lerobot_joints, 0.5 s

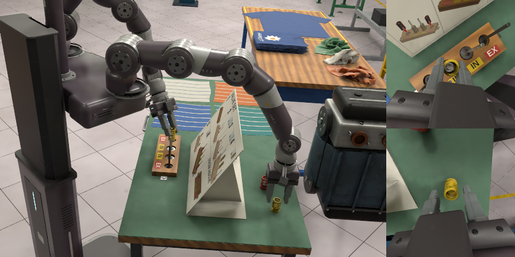R joints 55 86 -7 67 0 34 -99, 351 -597 874, 0 0 -100, 70 -71 0, 45. L joints -37 27 81 59 106 27 -156, 307 -120 915, -1 -55 -84, -100 1 0, 26. Torso joints 874. Base. Camera -600 -1136 1732, 61 61 -51, 73 -68 6
{"right_j1.pos": 54.6, "right_j2.pos": 85.6, "right_j3.pos": -6.6, "right_j4.pos": 67.4, "right_j5.pos": 0.3, "right_j6.pos": 33.6, "right_j7.pos": -99.5, "right_grip.pos": 48, "left_j1.pos": -36.9, "left_j2.pos": 26.5, "left_j3.pos": 81.1, "left_j4.pos": 59.0, "left_j5.pos": 105.6, "left_j6.pos": 27.2, "left_j7.pos": -156.2, "left_grip.pos": 27, "t1.pos": 873.8, "forward.pos": 0.0, "left.pos": 0.0, "turn_left.pos": 0.0}

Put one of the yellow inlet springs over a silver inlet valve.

{"right_j1.pos": 54.6, "right_j2.pos": 88.2, "right_j3.pos": -6.5, "right_j4.pos": 64.9, "right_j5.pos": 0.3, "right_j6.pos": 33.4, "right_j7.pos": -99.4, "right_grip.pos": 48, "left_j1.pos": -36.8, "left_j2.pos": 32.3, "left_j3.pos": 82.4, "left_j4.pos": 52.8, "left_j5.pos": 107.5, "left_j6.pos": 27.4, "left_j7.pos": -158.4, "left_grip.pos": 22, "t1.pos": 873.9, "forward.pos": 0.0, "left.pos": 0.0, "turn_left.pos": 0.0}
